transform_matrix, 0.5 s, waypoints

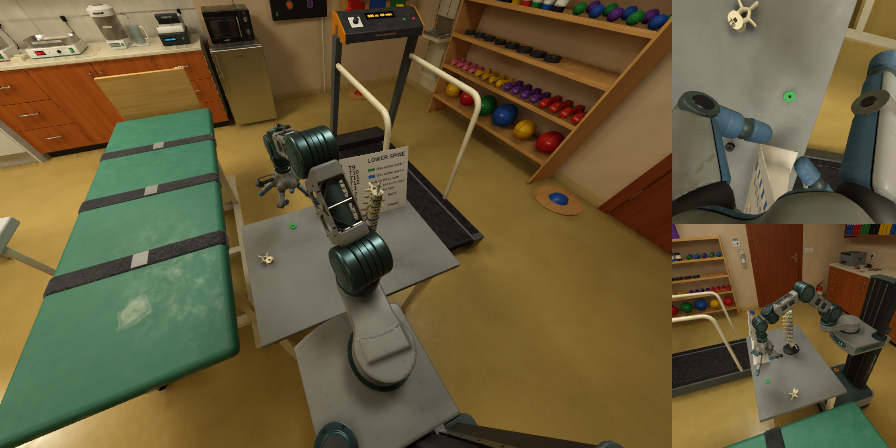R 689 69 189, 0 0 -100, 83 -55 0, 42, tips 0 -31 128, 124 0 138, 0 31 127, -124 0 138. Base. Head -22 52. Camera 11 135 855, 58 -23 -78, -37 -93 0
matrix: 0.550 0.835 -0.002 0.689 0.835 -0.550 -0.001 0.069 -0.002 -0.001 -1.000 0.189; gripper: 0.042; thumb: 0.000 -0.031 0.128; index: 0.124 0.000 0.138; middle: 0.000 0.031 0.127; ring: -0.124 0.000 0.138
base: 0.000 0.000 0.000
head: -0.380 0.899

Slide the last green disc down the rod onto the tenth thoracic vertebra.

matrix: 0.864 0.504 -0.003 0.700 0.504 -0.864 0.001 0.080 -0.002 -0.002 -1.000 0.024; gripper: 0.043; thumb: 0.000 -0.030 0.128; index: 0.124 0.000 0.139; middle: 0.000 0.031 0.128
